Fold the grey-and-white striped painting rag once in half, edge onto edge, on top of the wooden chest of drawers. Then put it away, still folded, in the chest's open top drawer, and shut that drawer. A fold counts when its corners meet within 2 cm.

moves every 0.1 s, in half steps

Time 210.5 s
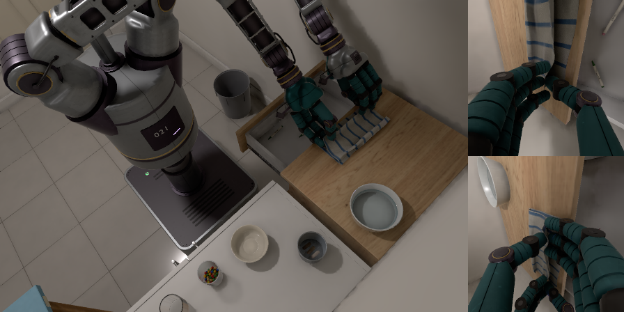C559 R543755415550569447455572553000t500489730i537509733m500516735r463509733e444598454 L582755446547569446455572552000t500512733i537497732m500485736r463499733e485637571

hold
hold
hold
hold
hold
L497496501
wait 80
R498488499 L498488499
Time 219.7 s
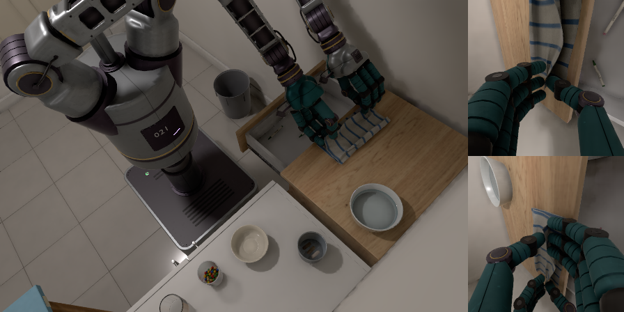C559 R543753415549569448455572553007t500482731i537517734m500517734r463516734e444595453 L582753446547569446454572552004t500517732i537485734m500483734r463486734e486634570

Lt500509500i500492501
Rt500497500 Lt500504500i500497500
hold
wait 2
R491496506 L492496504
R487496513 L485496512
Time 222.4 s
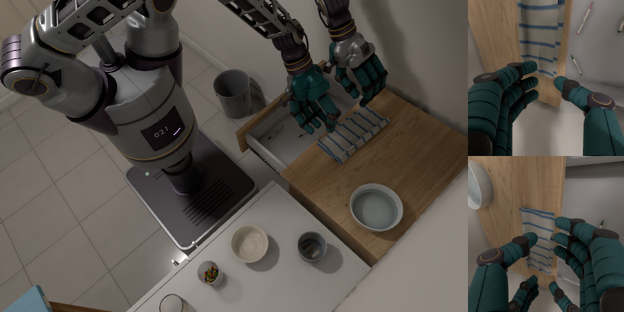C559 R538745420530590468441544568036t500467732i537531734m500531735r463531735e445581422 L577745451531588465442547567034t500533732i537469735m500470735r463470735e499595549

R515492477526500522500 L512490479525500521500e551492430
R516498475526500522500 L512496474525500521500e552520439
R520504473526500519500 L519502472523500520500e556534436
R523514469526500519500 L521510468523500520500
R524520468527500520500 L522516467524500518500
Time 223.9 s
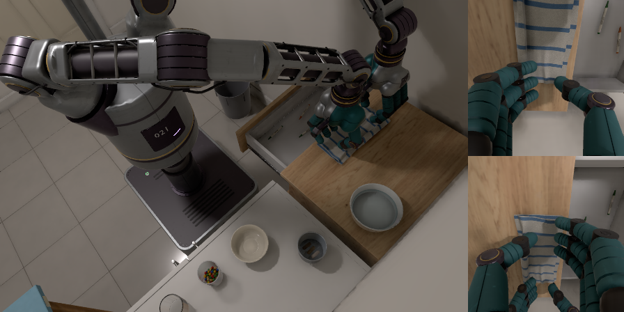C559 R547752409499600503434497575036t500466732i537531734m500531735r463531735e452613379 L586751439502600498434503575034t500533732i537469735m500470735r463470735e522606515

L501498503
hold
hold
hold
R494508501496500495500 L498508496502500501500i500501500
R493520503491500492500 L496518495503500502500
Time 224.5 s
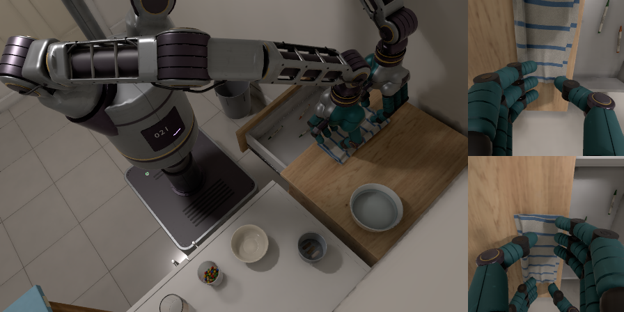C559 R547752410500600502434499575036t500466732i537531734m500531735r463531735e452612379 L586752439501600498434502575034t500533732i537469735m500470735r463470735e523608514

R495522504 L496520495
R497516501 L498514499
R497510501 L497510501
R496508502 L497506501
L497502501
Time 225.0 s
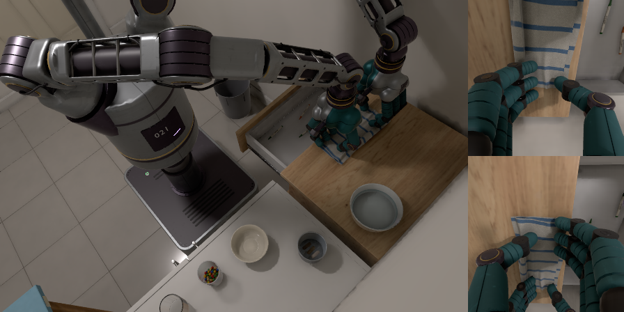C559 R547757410502600499434502575035t500466732i537531734m500530734r463531735e453613381 L586757439500600499434501575034t500533732i537470735m500470735r463470735e524611513

R497502501
Rm500501500
Lm500501500r500501500
Rt500504499i500499500m500498500r500498499 Lt500496499i500502499m500503499r500503499
Rt500508498i500497499m500496499r500496499 Lt500492498i500504499m500505499r500505499
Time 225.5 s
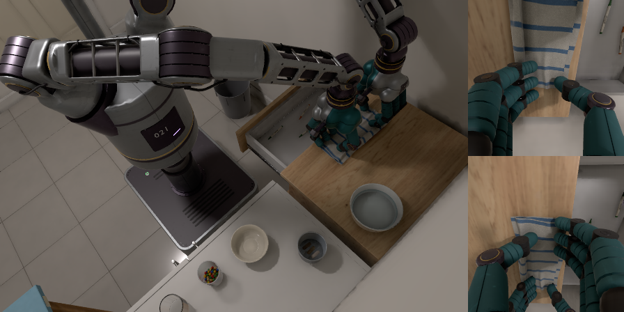C559 R547758410502600499434502575034t500468731i537530734m500530734r463530734e453614381 L586757439500600500434501575032t500532731i537471734m500471734r463471734e524611512

Rt500510497i500495499m500495499r500494499 Lt500490497i500506498m500506498r500505498
Rm500495499r500495499 Lt500491498i500505499r500504499
Rt500506498i500496499r500496499 Lt500494498i500504499m500504499r500504499
Ri500497500m500497500r500497500 Lt500496499i500503500m500503500
Rt500498503i500499501m500499501r500498501 Lt500497499i500503500m500503500r500503500
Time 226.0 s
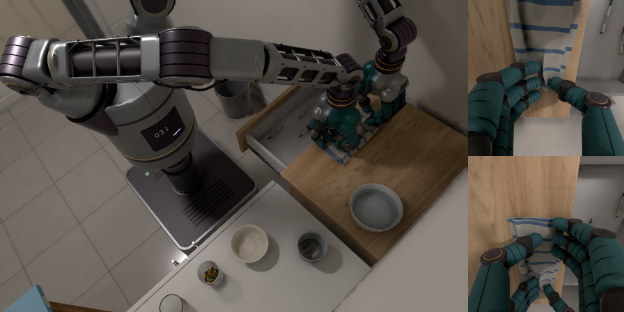C559 R547758410502600499434502575018t500477728i537524733m500524733r463524733e453614381 L586758439501600499434501575015t500521729i537477733m500478733r463477733e524611512

Ri500499502m500499502
Rt500494503i500503501m500503501r500502501 Lt500497500i500502500m500502500r500502500
Rt500501500i500499500m500499500r500499500 Li500502500m500502500r500502500
Rt500507498i500497499m500497499r500496499 Lm500502500
Rt500510497i500495499m500495499r500494499 Lt500498500i500502500m500502500r500502500
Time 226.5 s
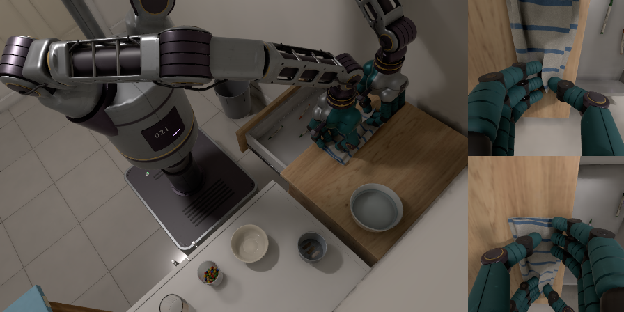C559 R547758410502600499434502575017t500477731i537523733m500522734r463522734e453614381 L586758439501600499434501575009t500518728i537480733m500480733r463480733e524611513

Li500502500m500502500r500502500
Rt500506498i500497499m500496499r500496499 Lt500498500i500502500m500502500r500502500
Rt500504499i500497500m500497500 Lt500498500i500502500m500502500r500502500
Rr500498500 Lt500498500i500502500m500502500r500502500
Rt500502500i500498500m500498500r500498500 Lt500498500i500502500m500502500r500502500
Rt500502500i500498500m500498500r500498500 Lt500498500i500502500m500502500r500502500
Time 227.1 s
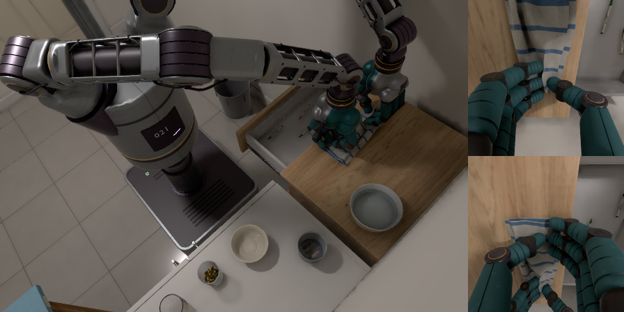C559 R547758410502600499434502575004t500485728i537518733m500517733r463517733e453614381 L586758439501600499434501575003t500515728i537483733m500484733r463483733e524611513

Rt500502500i500498500m500498500r500498500 Lt500498500i500502500m500502500
Rr500498500 Lt500498500i500502500r500502500
Lt500499500r500501500
Rt500498502i500500501m500500501r500500501 Lt500501501
Rt500497502i500501501m500501501r500501501 Lt500503502i500500501m500500501r500499501
Rt500496502 Lt500504502i500499501m500499501r500498501
Ri500501501m500501501 L494494498t500504502i500498501
Rt500497501 Li500499501m500499501
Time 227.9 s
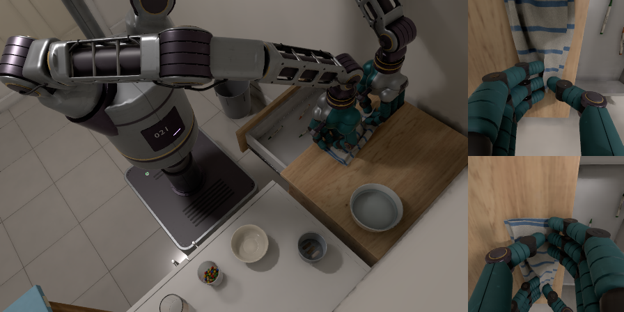C559 R547758410502600499434502575004t500483730i537516733m500516733r463515734e453614381 L586757439501600499434501575004t500517730i537484734m500484734r463483734e524611513

Rr500501501
Rt500498501i500502501m500501501 Lt500503501i500499500
Rt500498501
Lt500502501
R498494499498500499500 Lt500499500i500501500m500501500r500501500
R501484496498500496500 Lt500495498i500503499m500503499r500503499
R505480492t500496501i500504501m500504501r500504501 Lt500492497i500505498m500504498r500504499
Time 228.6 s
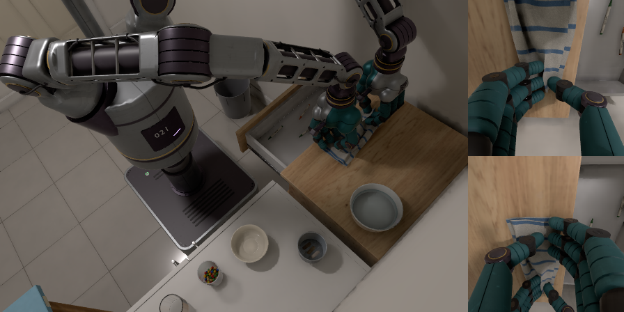C559 R548756409504600498434504575007t500481731i537518734m500517734r463516734e452612381 L586758439501600499434501575002t500516730i537484734m500485734r463485733e524611513

R510478485500500500500t500487501i500512501m500512501r500513501 Li500504499r500504499
R511484483t500480500i500518500m500520500r500519500 L498494499
R510492485502500501500t500481500i500517500m500518500r500519500 Li500502500
R507502490502500501500 Lt500496499m500504499r500501500
R501508496503500502500r500506500
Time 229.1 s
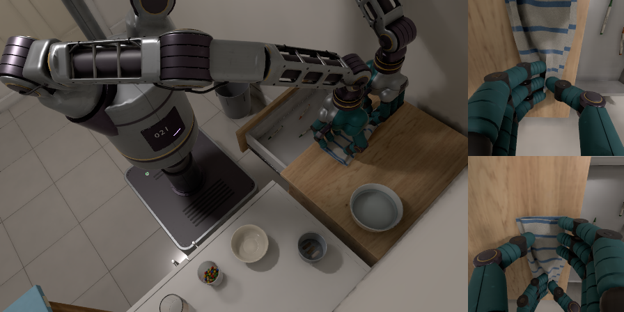C559 R551755406502600499434502575048t500461732i537537735m500537735r463537735e453615380 L586757438501600499434501575000t500514729i537488733m500485733r463488733e524611513

R497514498503500502500
R498514499503500502500t500501500i500499500m500499500r500499500 Lt500496498i500501500r500501500
R497510501t500501500 Lm500505499
R497506501i500498500m500498500r500498500 Lt500495498
R497506501t500505500i500495500m500495500r500495500 Li500501500
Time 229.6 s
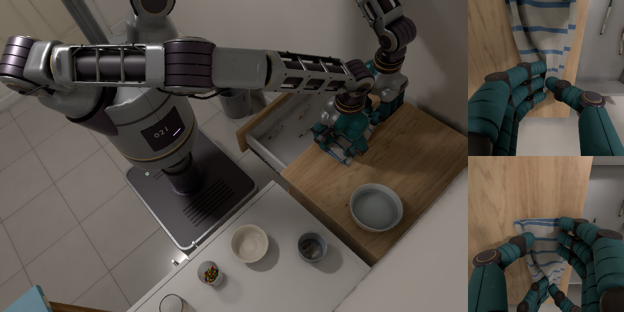C559 R551758406500600502434499575049t500460732i537537735m500537735r463537735e453619380 L586757439501600499434501575000t500513729i537489733m500485734r463489733e524611513

R499504497i500494500m500494500r500494500 Lr500501500
R501504496m500494500r500494500
R501504496t500505500i500494500m500494500r500494500 Li500501500
R501504496t500509500i500495500m500494500r500494500
R501504496t500504501i500495500m500495500r500494500
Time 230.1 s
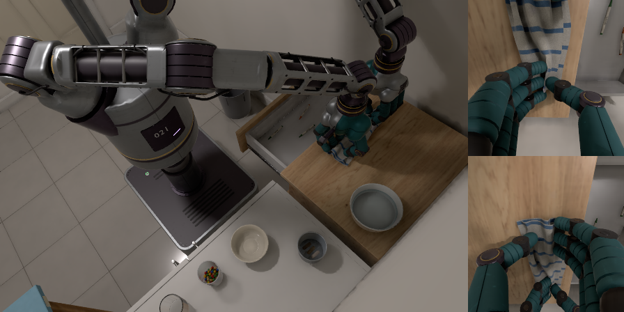C559 R552758404500600502434499575034t500467731i537530735m500529735r463529735e453621381 L586757439501600499434501575000t500513729i537489733m500485734r463490733e524611513

Rt500504501i500495500m500495500r500495500 L497496501
Rt500500501i500499500m500499500r500499500
R493504503t500504499i500498499m500497499r500497499
R492504504500500500500t500508498i500496499m500495499r500495499
Rt500511496i500495499m500494498r500494498
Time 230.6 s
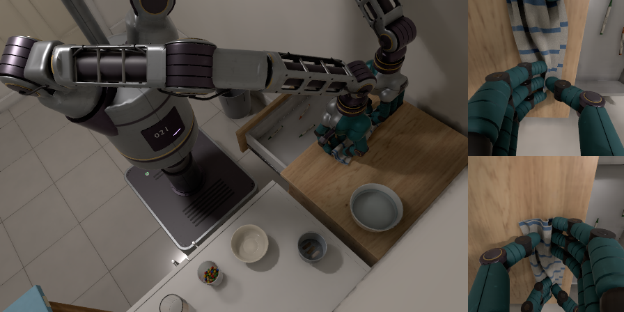C559 R553758404501600501434499575023t500473731i537525734m500524734r463524734e453620380 L586757439501600499434501575000t500513729i537489733m500485734r463490733e524611513

hold
Rt500506498i500497499m500497499r500496499
Rt500501500i500499500m500499500r500498500
Rt500499501
Rt500497502i500501501m500501501r500501501
Rt500498501i500500501m500500501
Rt500503499i500498500m500498500r500498499 Lt500498499i500499500m500504499r500499500
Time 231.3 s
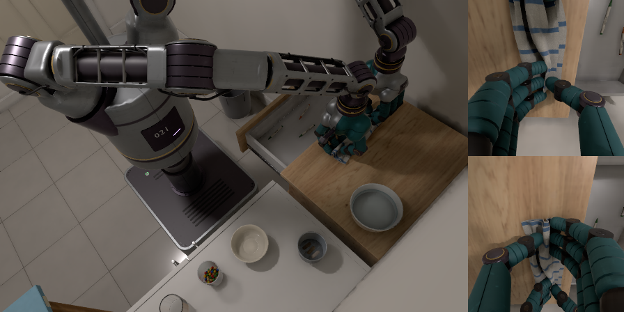C559 R552758404500600502434499575011t500480729i537521733m500520733r463519734e454621381 L586757439501600499434501575000t500513729i537490733m500485734r463490733e524611513

Rt500504499i500497500m500497500r500497499 L498496499498500499500t500505501i500494501m500499500r500494501
R493500503t500504499 L499496497493500493500t500511503i500489502m500493501r500489502
R492498504i500498500m500498500r500498500 L502494494489500488500t500508503i500493502m500495501r500493502e489504531
R491498506t500503500i500498500m500498500r500498500 L501492496489500491500t500513502i500491501m500491500r500491501
R491498506r500498500 L502496497493500496500t500512501i500494500m500494500r500493500
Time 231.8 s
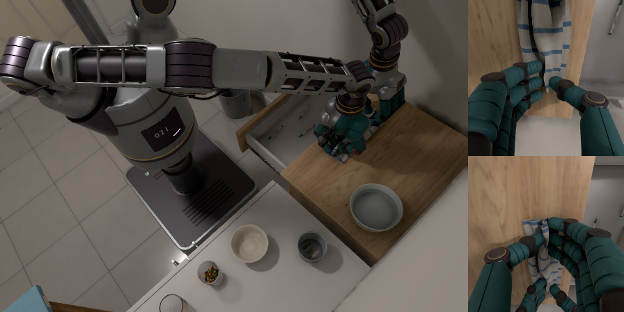C559 R551758405500600501434499575003t500484728i537516732m500515732r463515733e453620380 L587757437507599493434510575016t500523732i537479735m500478734r463479734e522610517

R495496504m500499500r500498500 L503496495t500512501
Rt500503499i500499500m500499500r500498500 L503498495t500509501
R497496501m500498500r500498500 Li500499500r500499500
hold
Lt500498500i500502500m500502500r500501500
Ri500499501r500499500 Lt500493498i500503499m500504499r500503499
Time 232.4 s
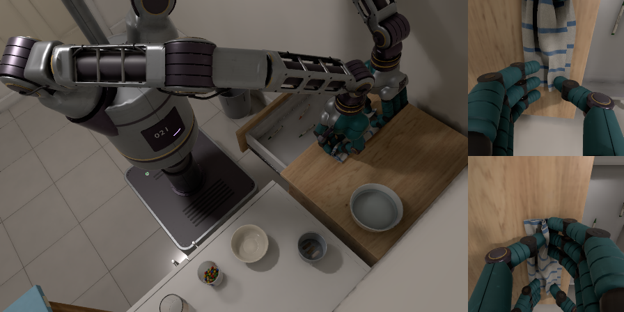C559 R551758405500600501434499575001t500485728i537515732m500515733r463513733e453620380 L588756436507599492435511575027t500531732i537475735m500475735r463475734e522610517

Lt500489497i500505498m500505498r500505499
Rt500503499i500499500 Li500505498m500505498
R496496499i500499500m500497500r500499500 Lt500495498i500503499m500503499
R494496498 Lt500499500i500501500m500501500
Lt500502501i500500501m500499501r500499500
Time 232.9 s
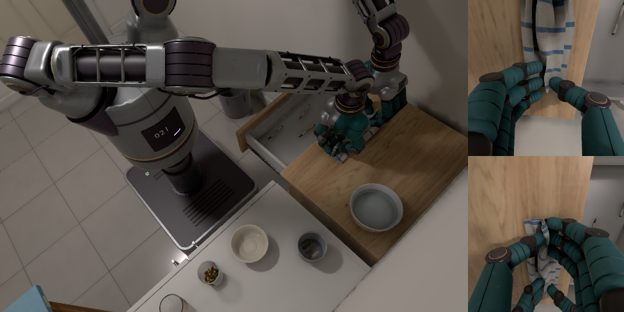C559 R551758405500600501434499575001t500486728i537514733m500515733r463512733e453619380 L588757436507599492435511575012t500521729i537481733m500481733r463479733e522611517

Rt500504499i500499500r500499500 Lt500507503i500494502m500494502r500495501
hold
hold
Ri500499500m500496499r500499500 Lt500504502
hold
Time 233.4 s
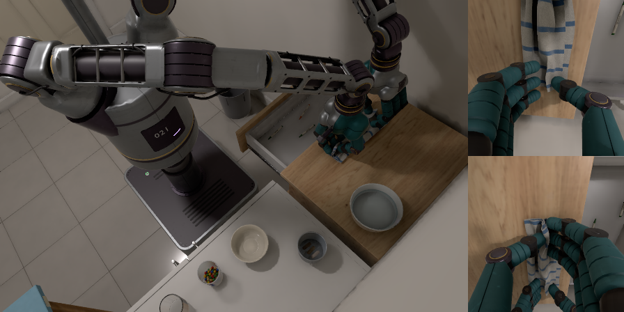C559 R551758405500600501434499575001t500486729i537513733m500515734r463511733e453619380 L588757436507599492435511575022t500526731i537475735m500475735r463475734e522610517

Rt500504499r500499500 Lt500507502i500496500m500496500r500497501
L498498499t500511501i500494500m500494500r500494500
Ri500499500r500499500 L499498497t500512501m500494500
Rt500505499m500495499 L501498496502500501500t500511501
Rr500499500 L503500495503500502500
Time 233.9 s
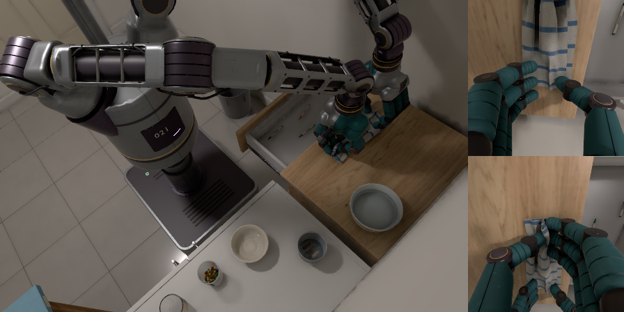C559 R551758405500600501434499575001t500486730i537512733m500515734r463511733e453619380 L589756435506600493435510575039t500536732i537470735m500469735r463469734e523611516

Ri500499500 L502502497507500507500
R496498499t500505498m500494498r500498500 L499504497511500509500t500499500i500501500m500501500r500501500
Rt500506498i500499500 L499504497510500507500t500496499m500502499e516538472
Ri500499500 L498502499507500504500t500492498i500504499m500504499r500503500e512542486
Rm500493498 L495500504503500502500t500489497i500506499m500506499r500504499e507534497
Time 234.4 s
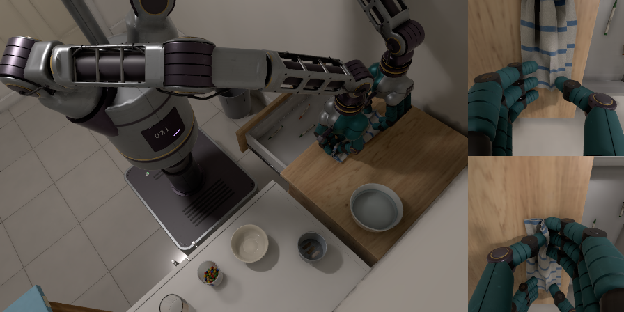C559 R551758405500600501434499575001t500487730i537511733m500515735r463509733e453619380 L589757435499600500434500575033t500533731i537471734m500471734r463471734e526617511

R497498501i500499500 L494498506t500490497i500505498m500505499r500504499
Rr500499500 L491498506t500492498i500505499m500505499r500504499
Ri500499500 L491496506t500495499m500504499r500504499
L491496506i500503500
Rt500506498 L491496506t500497500i500503500m500503500r500503500
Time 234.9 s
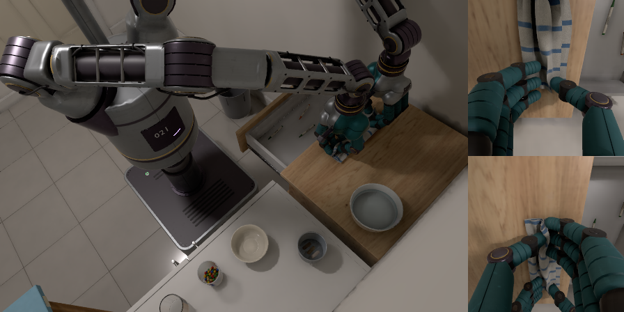C559 R551758405500600502434499575001t500487730i537510733m500516735r463509733e453619380 L588758436500600500434500575018t500524729i537477733m500477733r463476733e525617513

Ri500499500m500492498r500499500 L490496508
L493494507t500497500i500502500m500503500r500502500
L494494506t500497500i500503500m500503500r500503500
Rt500507497r500499499 L495494504
R496500499i500499500m500492497 Lt500497500i500503500m500502500r500503500
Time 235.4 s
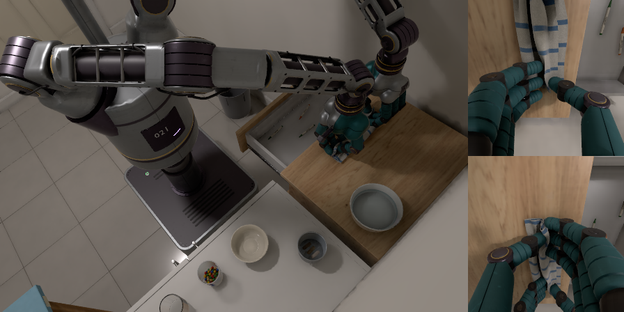C559 R551758405500600501434499575000t500487730i537509733m500515735r463507733e453619380 L586757438500600500434500575010t500520729i537481733m500481733r463480733e524616514

Li500503500m500503500r500503500
Rr500499500 L497496501t500497500
Li500503500m500503500r500503500
Lt500497500m500503500
Li500503500r500503500
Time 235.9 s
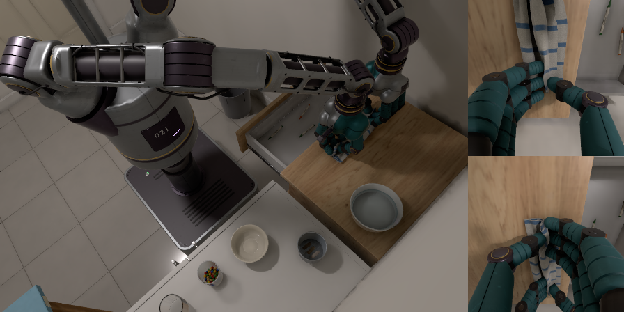C559 R551758405500600502434499575000t500487730i537508733m500515735r463507733e453619380 L586757438500600500434500575002t500516729i537485733m500485733r463484733e524616514

Lt500497500m500503500
Li500503500r500503500
Lt500497499m500503499
Lt500497499i500503500r500503500
Lt500496499m500504499
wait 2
Lt500496499i500502500m500505499r500501500
hold
Lr500502500
Lt500495498m500506498
Li500501499
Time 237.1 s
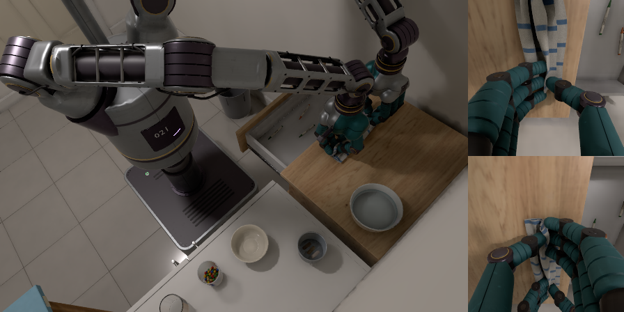C559 R551758405500600502434499575000t500487730i537508733m500515735r463507733e453619380 L586757438500600500434500575000t500514729i537491733m500486734r463489733e524616514

R497498501 L497494501
R497496501 L497492501
Li500501500
R494494501 L497492501
R496488499 L497488501
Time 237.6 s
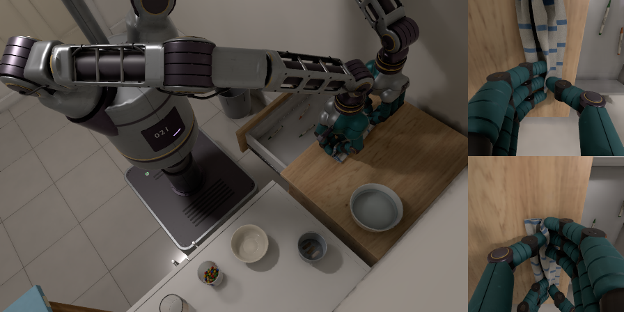C559 R551757405500600501434499575000t500487730i537508733m500515735r463507733e453619380 L586757438500600500434500575000t500514729i537491733m500486734r463490733e524615514

R497482501 L496482499
R498476499 L496478499
R500474500 L495474497
R500472500 L495472497
R498470499 L497474498
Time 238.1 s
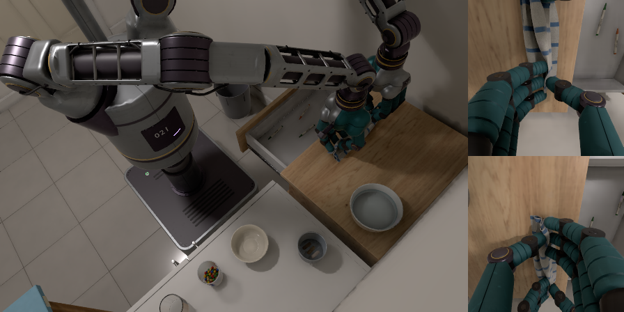C559 R551752405500600501434499575000t500487730i537508733m500515735r463507733e452615379 L586751438500600500434500575000t500514729i537492733m500486734r463490733e523612515

R498478499 L497480501
R497490501
hold
L498498499
hold
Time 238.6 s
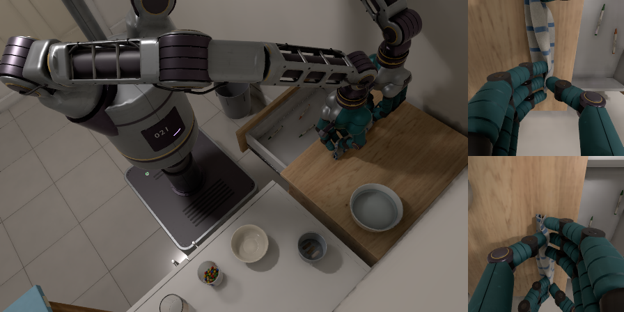C559 R551750405500600501434499575000t500487730i537508733m500515735r463507733e452614379 L586750438500600500434500575000t500514729i537492733m500486734r463490733e523611515

hold
hold
R494494501 L496494502
R489482505 L491482506
R483470511 L483470511
R473462518 L473464518
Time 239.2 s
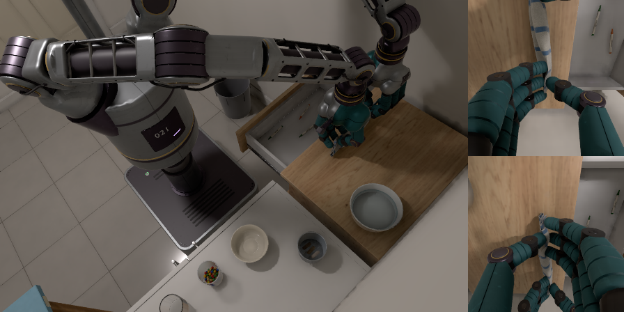C559 R549746407501600501434499575000t500487730i537508733m500515735r463507733e451610379 L584746439500600500434500575000t500514729i537492733m500486734r463490733e522608517

R462466528 L465468527
R454476537 L454478537500500500500
R447486544 L448486543
R438494550 L441492550
R433496554 L436496554
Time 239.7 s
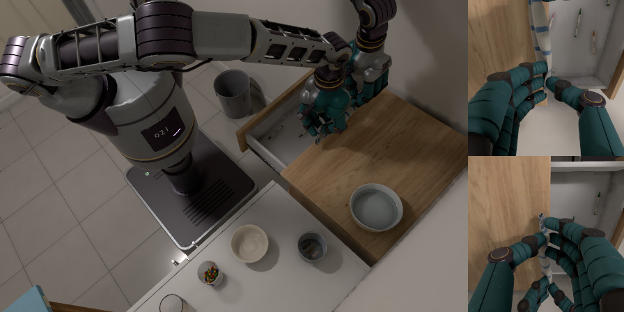C559 R538743417501600501434500575000t500487730i537508733m500515735r463507733e448597379 L572743449501600500434501575000t500514729i537492733m500486734r463490733e515597526

R430502555 L433502554e471486543
R433510551 L435512551e474496543
R440530547 L443532546
R449550541 L452550540
R454564534 L456560534
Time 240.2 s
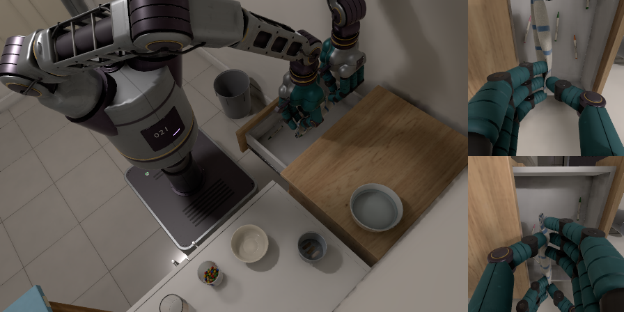C559 R521750430501600501434500575000t500487730i537508733m500515735r463507733e447591384 L556750462501600500434501575000t500514729i537492733m500486734r463490733e508594536

R456564534 L459564530
R461566530 L464566526e507550519
R466568523 L469566522
R473566518 L476564515
R480562513 L482560510
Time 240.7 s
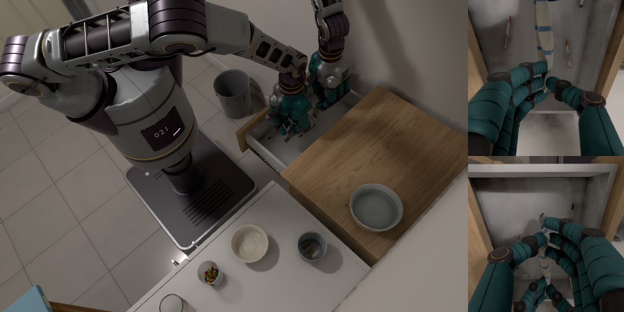C559 R512771438500600501434499575000t500487730i537508733m500515735r463507733e451599391 L548771469500600500434500575000t500514729i537492733m500486734r463490733e509605540

R487554508 L487552508r500501500
R489546505 L491544506e507548507
R493536503e509538504 L494536501e507542504
R494528501 L497528501
R497514501 L498512499
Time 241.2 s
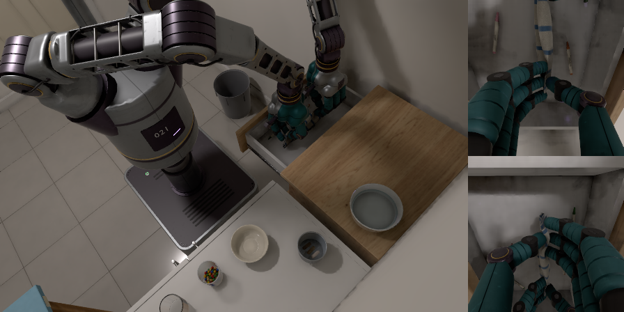C559 R510783439500600501434499575000t500487730i537508733m500515735r463507733e454609393 L546782470500600500434500575000t500514729i537492733m500486734r463491733e512615540

L497500501
hold
hold
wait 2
R497496501
R497500501 L497498501
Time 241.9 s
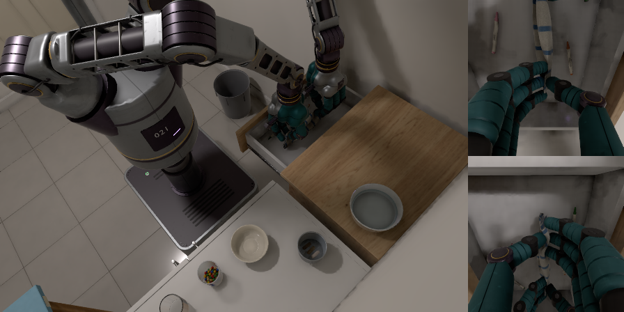C559 R510783439500600501434499575000t500487730i537508733m500515735r463507733e454609393 L546783470500600500434500575000t500514729i537492733m500486734r463491733e512616540

R500506500 L497506501
R500510500 L497512501
R499510502 L498512499
R496510502 L501508496
R494508501 L503504492
